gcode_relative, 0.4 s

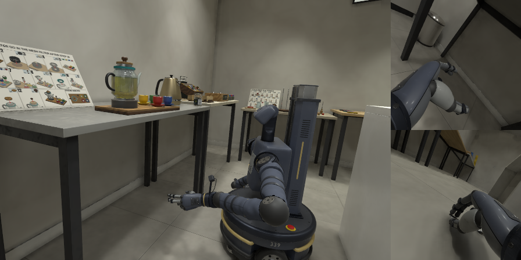R -38 -651 20, -54 -29 -79, -82 -6 58, 8, tips 15 35 124, 23 58 125, 6 59 126, -10 40 66, -22 39 60. L 499 250 398, 66 -70 -26, -72 -69 1, 88, tips 15 5 124, 24 -98 126, 7 -99 125, -10 -40 66, -21 -39 59. Base. Camera 318 1240 931, 12 -98 -19, -99 -13 7

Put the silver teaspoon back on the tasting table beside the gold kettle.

T1 G91 G1 X0.0 Y0.0 Z0.0 A0.0 B0.0 C0.0 S0.5
T1 M100 (thumb) 0.7 -2.4 0.3
T1 M100 (index) 0.1 -4.8 0.2
T1 M100 (middle) 0.1 -0.5 0.4
T2 G91 G1 X0.0 Y0.0 Z0.0 A0.0 B0.0 C0.0 S88.5
